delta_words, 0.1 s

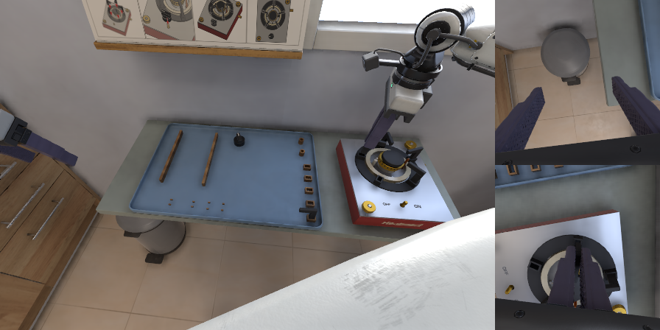R 312 398 388, 0 100 0, 39 0 92, 7. L -447 376 316, 3 95 31, 99 0 -10, 93. Base. Head -20 52. Camera 520, 0 79 62, 100 0 0

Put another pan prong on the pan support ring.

R down 3 tipaway 0 close 3 B500500500 E500500
